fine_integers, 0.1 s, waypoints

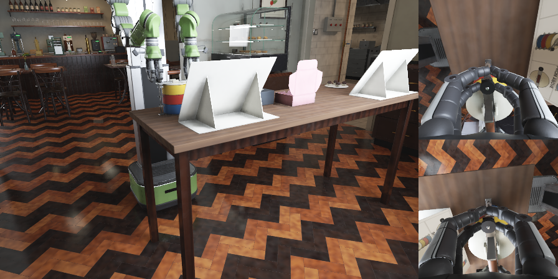R 576 -185 991, 1 0 -100, -100 6 -1, 0, tips 18 -8 142, 18 4 140, -18 19 146, -18 -19 146. L 576 7 990, 0 1 -100, 100 -8 0, 0, tips 18 8 142, 18 -4 140, -18 -20 146, -18 19 145. Base. Camera 1823 -597 1160, -82 46 -34, 49 87 -2
57630,-18506,99108,-21475,22878,-76,0,1842,-815,14187,1842,361,13968,-1842,1937,14578,-1842,-1912,14600,57629,654,99027,-23027,-21261,-14,0,1835,754,14196,1842,-366,13981,-1842,-2003,14608,-1842,1863,14531,0,0,0

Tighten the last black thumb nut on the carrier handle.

56893,-18342,99210,-16490,26713,-68,1901,1842,-1805,14680,1842,1756,14654,-1842,1746,14679,-1842,-1801,14695,58483,454,99142,-27621,-14977,-46,1926,1835,1767,14608,1842,-1832,14608,-1842,-1805,14611,-1842,1791,14637,-26,-5,1
